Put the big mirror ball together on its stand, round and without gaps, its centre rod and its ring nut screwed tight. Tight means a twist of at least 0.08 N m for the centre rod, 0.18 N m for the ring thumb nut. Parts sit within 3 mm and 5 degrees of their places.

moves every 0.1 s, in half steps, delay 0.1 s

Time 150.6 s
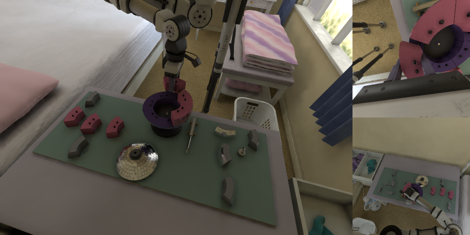C550 R503613386500600500474500403044e439547450

R496506490
R494504489
R496504490
R499504492
R501504496
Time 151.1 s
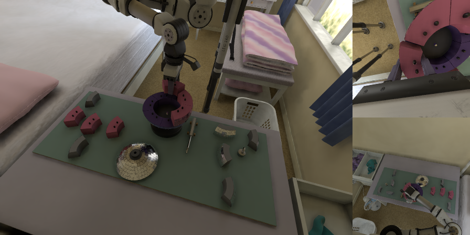C550 R502614384501600500474500403044e440548448

R502504500
R500504502
R500506500
R500504500
hold
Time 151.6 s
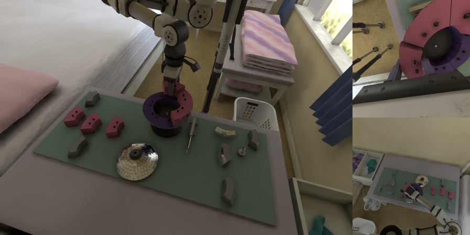C550 R503615383500600500474500403044e439548447

hold
hold
R500500498
R499502496498500502500
R499506494
R499506496
